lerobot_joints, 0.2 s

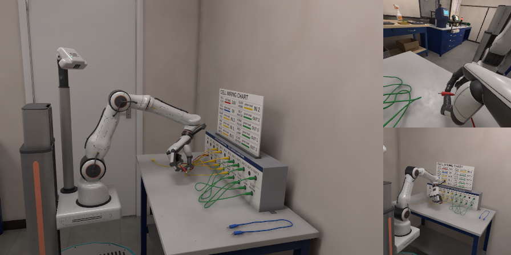R joints 0 16 97 -74 127 136, 483 -159 76, 9 -44 -89, -98 -19 0, 0, tips 23 53 153, 28 80 157, 9 64 88, -15 61 79, -32 60 72. Torso joints 284. Base. Camera 16 -1390 573, 37 91 -20, 93 -37 4
{"j1.pos": 0.4, "j2.pos": 15.6, "j3.pos": 97.1, "j4.pos": -73.5, "j5.pos": 127.0, "j6.pos": 135.7, "grip.pos": 0, "thumb_x.pos": 23.3, "thumb_y.pos": 53.1, "thumb_z.pos": 153.1, "index_x.pos": 27.9, "index_y.pos": 79.6, "index_z.pos": 156.8, "middle_x.pos": 9.2, "middle_y.pos": 64.3, "middle_z.pos": 88.0, "ring_x.pos": -14.5, "ring_y.pos": 61.5, "ring_z.pos": 78.9, "little_x.pos": -31.6, "little_y.pos": 59.6, "little_z.pos": 71.6, "t1.pos": 283.5, "forward.pos": 0.0, "left.pos": 0.0, "turn_left.pos": 0.0}

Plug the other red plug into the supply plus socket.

{"j1.pos": -3.0, "j2.pos": 6.0, "j3.pos": 103.4, "j4.pos": -78.7, "j5.pos": 127.9, "j6.pos": 129.9, "grip.pos": 0, "thumb_x.pos": 27.3, "thumb_y.pos": 72.1, "thumb_z.pos": 144.1, "index_x.pos": 29.9, "index_y.pos": 59.6, "index_z.pos": 144.8, "middle_x.pos": 9.4, "middle_y.pos": 64.3, "middle_z.pos": 88.2, "ring_x.pos": -14.7, "ring_y.pos": 61.7, "ring_z.pos": 79.0, "little_x.pos": -30.6, "little_y.pos": 59.9, "little_z.pos": 71.3, "t1.pos": 283.5, "forward.pos": 0.0, "left.pos": 0.0, "turn_left.pos": 0.0}
